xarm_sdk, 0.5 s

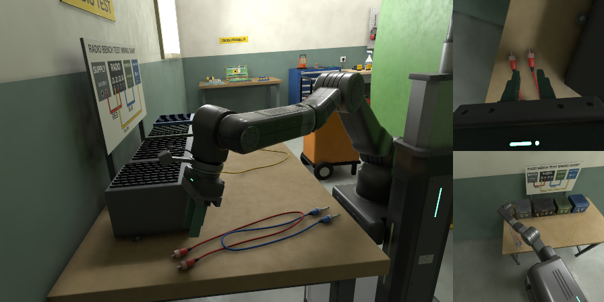R -338 683 68, -12 31 -94, 93 37 0, 28. Base. Camera -857 632 414, 94 -6 -33, -9 -99 -6
arm.set_servo_cartesian([-338.5, 682.8, 67.7, 179.7, -19.3, 111.8])
arm.set_gripper_position(214)
base.move(0.0, 0.0, 0.0)

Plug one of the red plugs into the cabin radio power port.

arm.set_servo_cartesian([-340.0, 701.9, 58.0, 179.8, -19.8, 112.1])
base.move(0.2, 0.0, 0.0)
